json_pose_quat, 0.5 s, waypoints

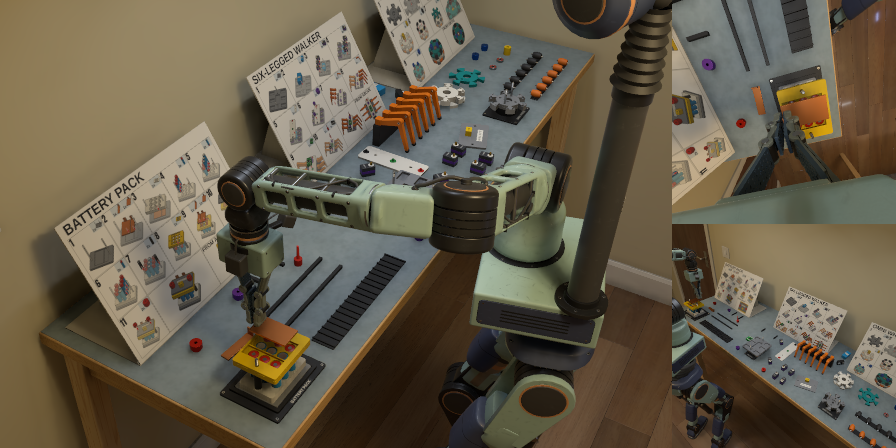R 464 268 135, 0 -1 -100, -97 26 0, 2. Base. Camera 46 1272 1173, 21 -76 -61, -96 -27 1
{"arm": {"position": [0.464, 0.268, 0.135], "rotation": [0.004, 0.608, -0.794, 0.001], "gripper": 0.002}, "base": [0.000, 0.000, 0.000]}

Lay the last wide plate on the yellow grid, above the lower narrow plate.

{"arm": {"position": [0.464, 0.272, 0.116], "rotation": [-0.002, 0.606, -0.795, -0.001], "gripper": 0.000}}
